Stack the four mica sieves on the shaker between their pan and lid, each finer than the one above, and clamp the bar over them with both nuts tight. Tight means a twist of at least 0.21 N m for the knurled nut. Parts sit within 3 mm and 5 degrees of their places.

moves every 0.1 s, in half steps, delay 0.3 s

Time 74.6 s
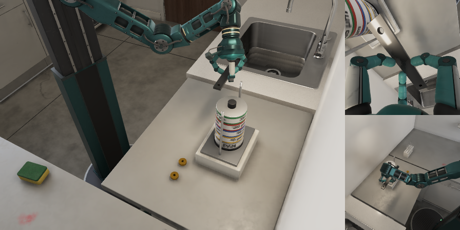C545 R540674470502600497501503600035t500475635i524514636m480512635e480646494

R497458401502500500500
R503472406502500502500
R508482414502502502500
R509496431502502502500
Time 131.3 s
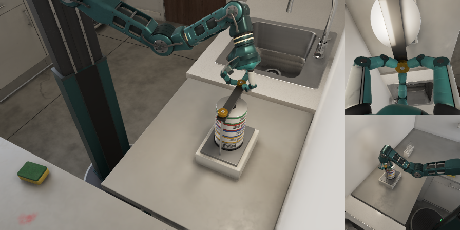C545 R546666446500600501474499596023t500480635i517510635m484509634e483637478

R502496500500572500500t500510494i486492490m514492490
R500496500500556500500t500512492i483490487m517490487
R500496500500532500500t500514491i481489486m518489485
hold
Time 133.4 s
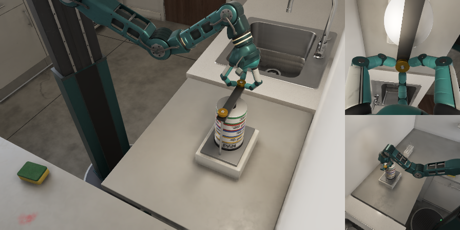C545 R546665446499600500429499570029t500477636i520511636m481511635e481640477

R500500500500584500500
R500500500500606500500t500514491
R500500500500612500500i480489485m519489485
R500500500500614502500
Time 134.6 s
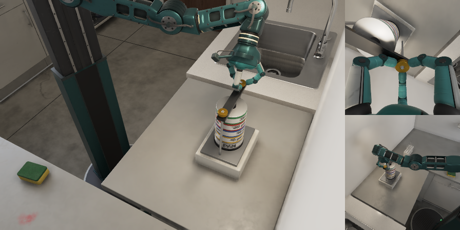C545 R546665446500600500551500586028t500477636i520511636m482510635e492617478

R498500500500410500500
R498500500500398500500m499501500
R498500500500392500500
R498500498500390500500t500500501i501501501m499500501
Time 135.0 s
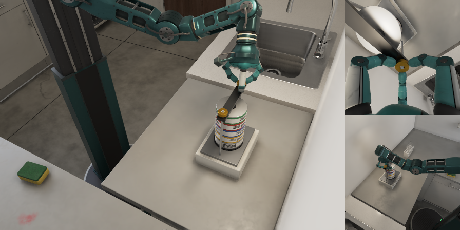C545 R546665446500600501503499600030t500476635i520512635m482511635e487630479

R498500498498390500500t500503500i498499499m503498499
R500500498498408498500t500504501i498499501m502499501
R500500498500448498500t500505501i497498501m503498501
R500500498502500500500t500501500i499500500m501499500
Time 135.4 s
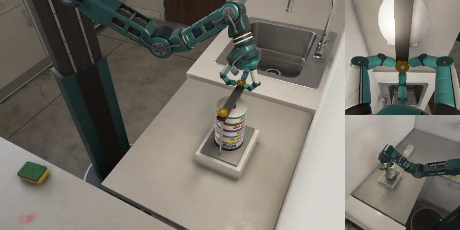C545 R546665446499600500439499579031t500476635i521512635m481511635e482639478

R500502500502556500500t500506496i490495494m510494493
R500502502500594500500t500512491i483490487m518490485
R500500500500608500500i484491488m517490487
R500500500500610500500i485491489m516491488
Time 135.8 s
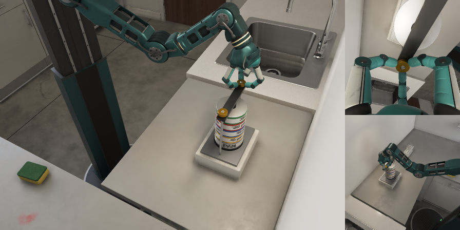C545 R546665446500600500427500569025t500479636i519511635m483510636e480641476

R496498497500612502500t500513492i482490487m516491488
R498498500498606502500t500508495i489494493m510494493
R496498497498590502500t500502499i498499499m502499499
R494498499500576502500t500499500i500500501m499501500
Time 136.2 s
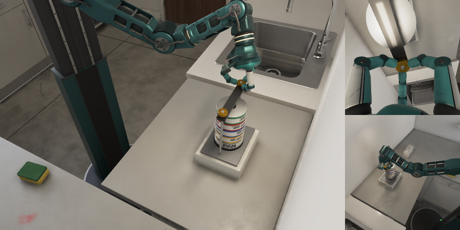C545 R547666446501600501486499599024t500479635i518511635m484509634e484635479

R498498500500560500500t500499500i501501500m499501500
R500498500500516500500t500498500i502501500m499501500
R500500500500466500500t500499499m500500499
R498500502500440500500
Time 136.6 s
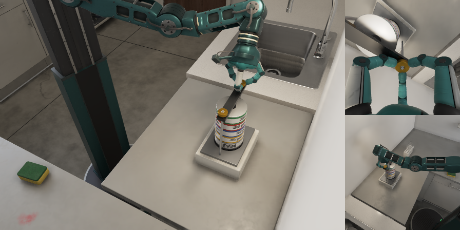C545 R546665446500600500546500589027t500477636i519511636m483510635e491620478

R498500502500424500500
R498500500500406500500
R498500500500394500500i499500500
R498500498500390500500t500500502i501500501m498501502
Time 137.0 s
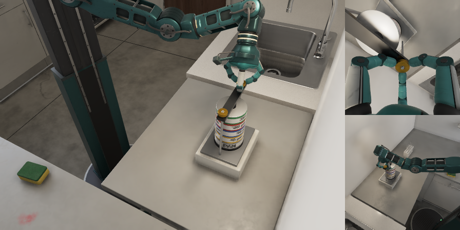C545 R546665446500600500516500599029t500476635i521512635m482510635e488627479

R498500498500390500500t500501501i499500500m499500501
R498500498500392498500t500503499i497498498m503498499
R500500498500418498500t500508496i490494494m510494494
Rt500513493i484491489m516491489
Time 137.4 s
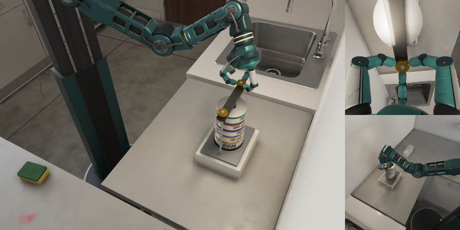C545 R546665446499600500451500587030t500476636i521512636m481511635e483637479

R500500500500518500500t500515490i480489485m520489484
R500500500502570500500t500514491
R500500500500582500500t500512492i483490488m518490487
R500498500500564500500t500513492i482489487m518490486
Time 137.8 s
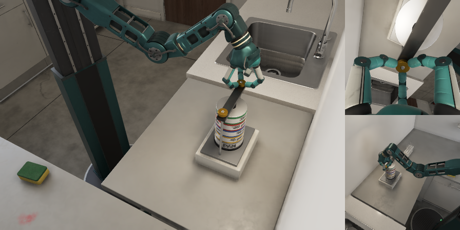C545 R546665446500600500418500557025t500480635i519511634m483510635e479642475

R500498500500546500500t500514491i481489486m519489485
R498498498500540500500i480489485
R496498497498540500500m517490486
R494498497498540500500
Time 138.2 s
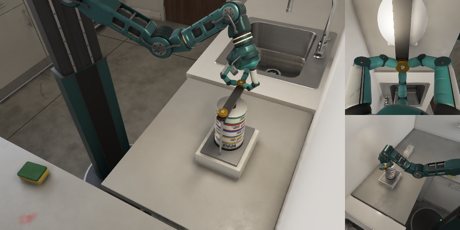C545 R547666446500600501453500588024t500479635i519511635m484509634e482639478

R496498497500540500500
R498498498500540502500
R498498498500540502500
R498498500500540502500
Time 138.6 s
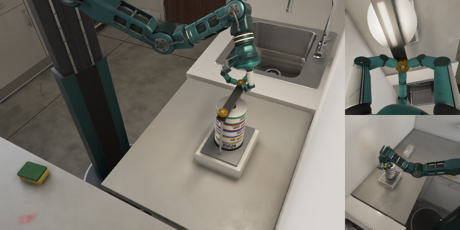C545 R546666446501600500481500598023t500479635i518510635m484509634e485635479

R498498500500540502500
R496498497500540500500
R494498499500546500500
R492498499500558500500i480488484m516491487
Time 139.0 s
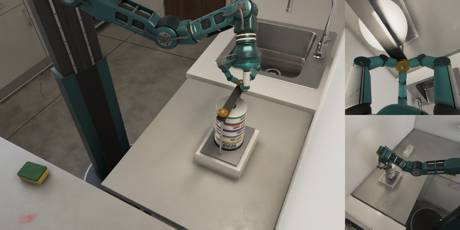C545 R547666446500600500504500600023t500479635i518511635m485509634e487631479

R496498499500566500500
R498498500500560502500
R498498500500536502500i482489486m518490486
R496498501
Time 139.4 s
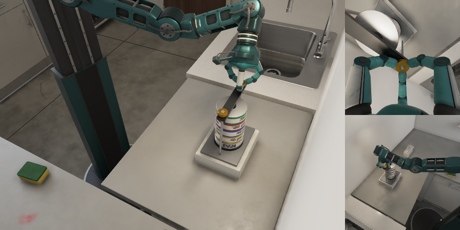C545 R546666446501600500543500590023t500480635i518510635m484509635e491619478

hold
hold
R496498501500500500500
hold
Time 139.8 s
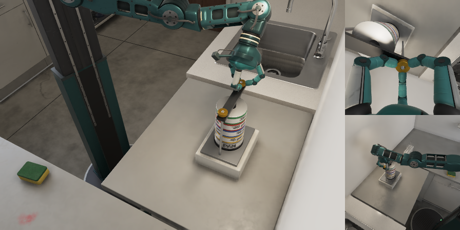C545 R547666446500600500556501583023t500480635i518511635m485509635e493611478

hold
hold
Rt500510494i486491490m512493491
R498496502500502498500t500503499i495497498m504498498
R497496504t500499500i499500500m500500501
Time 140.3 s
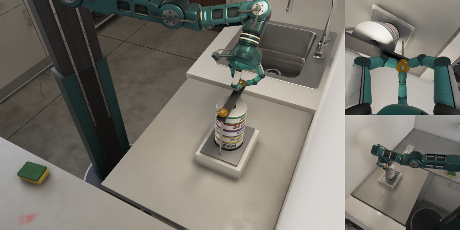C545 R547666446499600499556501583023t500480635i518511635m485509635e493611478

R497496504t500499500i501500500m499500500
R497488504t500498499m499501499
R498478500502498500500t500498499i502501499
R494472485502486502500t500494500i505503500m494503499
R488472468502472502500t500493501i507504501m491505501
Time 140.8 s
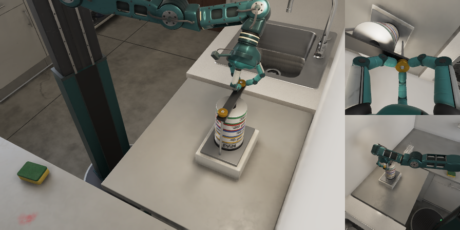C545 R546665446500600500557500582028t500477636i519511636m482511636e493612478

R478476455502462502500t500494501
R471478444500460500500
R466484435500460500500
R463488432500460500500
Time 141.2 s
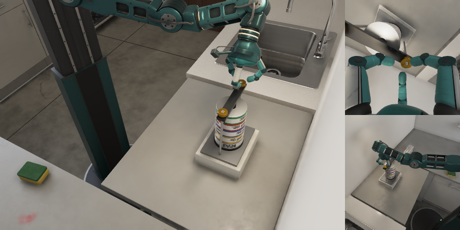C545 R545659442499600501545500589040t500471636i525514636m476514636e492614476

R459494430500460500500
R459498432498460498500
R460504436498460498500
R463510443500460500500
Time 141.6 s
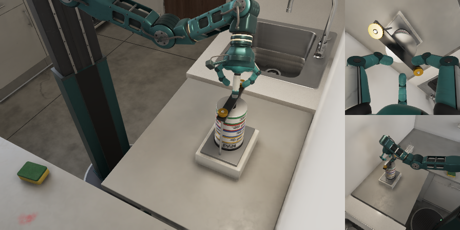C545 R537656429499600500517500598045t500469636i526515636m473515636e486624470

R468516451500462500500
R477522463500466498500
R489530480500480498500
R497534494
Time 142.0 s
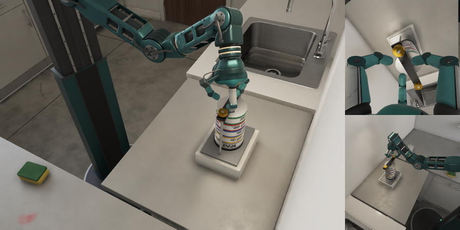C545 R529657416499600500488500599045t500469636i526515636m473515636e479632462

R500530502
R500520502
hold
R500502500
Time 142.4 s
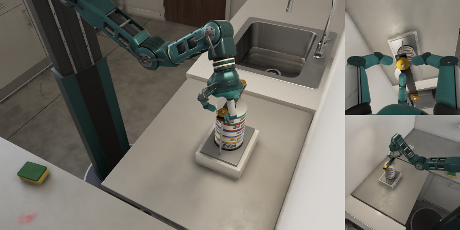C545 R527664412500600500476500597045t500469636i526515636m473515636e474638460

hold
hold
Rt500504500i496497500m505497500
R500500500500504500500t500510500i491495500m509495500
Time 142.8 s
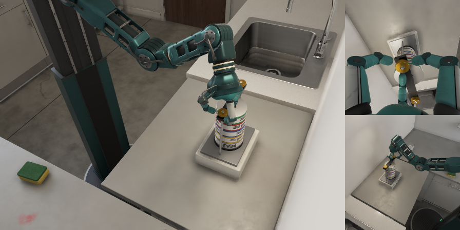C545 R527665412500600500476500597045t500469636i526515636m473515636e474639460

R500500500500524500500t500511500i490494500m510494500
R500500500500546500500i494496500m506496500
R500498500500558500500t500501498i496497497m505497497
R500500500500560502500t500507494i488493490m512493490
R502500500500560502500t500509493i485492488m514492488
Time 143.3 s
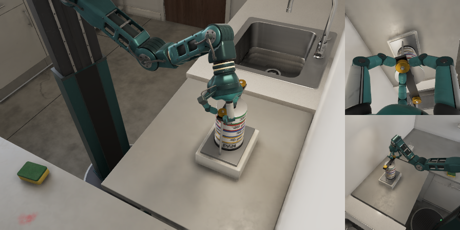C545 R527666412500600500483500599029t500477636i520511636m480511637e474638460

R500496500498562500500i487493491m513493491
R500496500498562500500t500509494i486492490m514492490
R500496500500558500500t500511493i484491488m516491488
R500496500500546500500t500512492i482490486m517490486
